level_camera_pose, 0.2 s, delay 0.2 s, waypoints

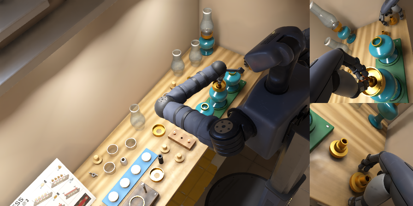R 429 1458 1329, 0 100 0, -78 0 62, 67, tips 15 6 124, 24 87 126, 6 89 125, -10 40 66, -21 39 60. L 193 1271 1081, -1 100 -1, -14 -2 -99, 6, tips 15 -35 124, 24 -56 125, 6 -57 125, -11 -42 58, -22 -41 53. Base. Camera 1479, -9 79 60, 99 11 0
R607864582500600500422500562067t500500500i500500500m500500500r500500500l500500500 L548818520499600499486498401006t500500500i500500500m500500500r500500500l500500500 B500500500

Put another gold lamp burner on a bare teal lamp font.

R607865582500600500421500562058t500505500i500496500m500496500r500499500 L548819520499600499485498401000t500494498i500502499m500503499r501500501l500501501
